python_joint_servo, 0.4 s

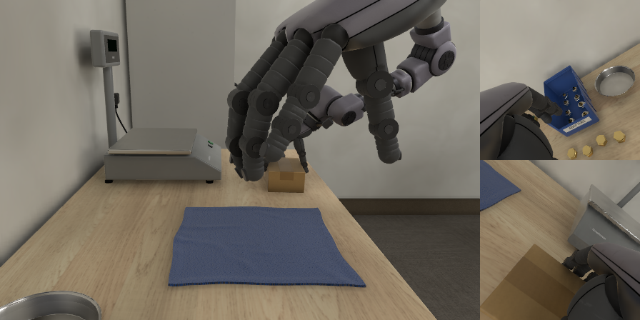R joints -40 18 107 -8 -33 36, 245 -381 49, 1 -1 -100, 97 -24 1, 96, tips 15 -9 124, 27 111 121, 5 107 125, -16 109 120, -39 100 104. L joints 9 24 118 21 -88 11, 497 361 298, 0 0 -100, -100 0 0, 96, tips 15 12 123, 26 -105 124, 5 -106 125, -16 -106 122, -40 -102 103. Torso joints 718. Base. Camera 619 617 367, -22 -94 -27, -97 22 2
right.servo_j([-0.701, 0.319, 1.873, -0.143, -0.575, 0.624])
right.gripper.move(0.096)
right.move_thumb(0.015, -0.009, 0.124)
right.move_index(0.027, 0.111, 0.121)
right.move_middle(0.005, 0.107, 0.125)
right.move_ring(-0.016, 0.109, 0.120)
right.move_little(-0.039, 0.100, 0.104)
left.servo_j([0.149, 0.424, 2.068, 0.370, -1.534, 0.198])
left.gripper.move(0.096)
left.move_thumb(0.015, 0.012, 0.123)
left.move_index(0.026, -0.105, 0.124)
left.move_middle(0.005, -0.106, 0.125)
left.move_ring(-0.016, -0.106, 0.122)
left.move_little(-0.040, -0.102, 0.103)
torso.move(0.718)
base.move(0.000, 0.000, 0.000)

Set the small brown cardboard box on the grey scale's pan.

right.servo_j([-0.700, 0.321, 1.872, -0.137, -0.577, 0.623])
right.move_thumb(0.015, -0.018, 0.119)
right.move_index(0.028, 0.119, 0.116)
right.move_middle(0.005, 0.114, 0.121)
right.move_ring(-0.017, 0.117, 0.115)
right.move_little(-0.040, 0.106, 0.101)
